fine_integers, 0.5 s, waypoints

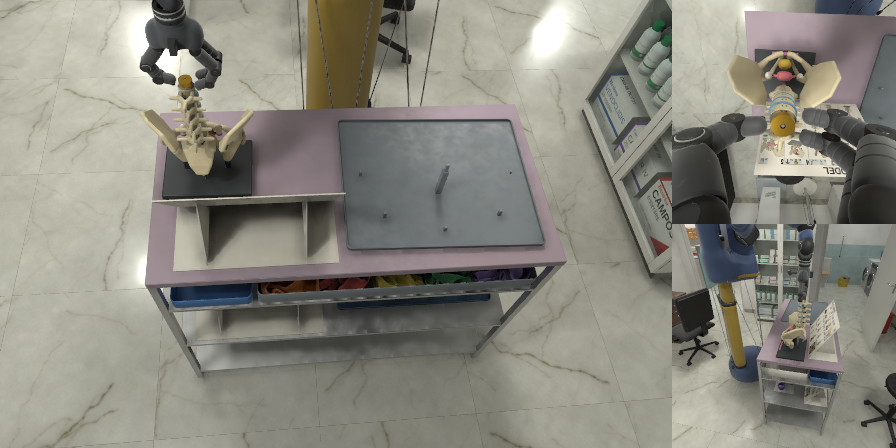R 179 -826 1249, 0 0 -100, 63 78 0, 39, tips 0 -32 159, 15 30 160, -15 30 161. Base. Camera 1013 -1221 2159, -34 38 -86, 67 74 6
17910,-82623,124921,-10487,-29554,-28,3932,0,-3167,15895,1517,3021,16026,-1517,3009,16072,0,0,0

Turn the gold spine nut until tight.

17824,-82507,124969,4547,-31067,15,3959,0,-3158,15897,1517,3031,16016,-1517,3018,16063,0,3,1
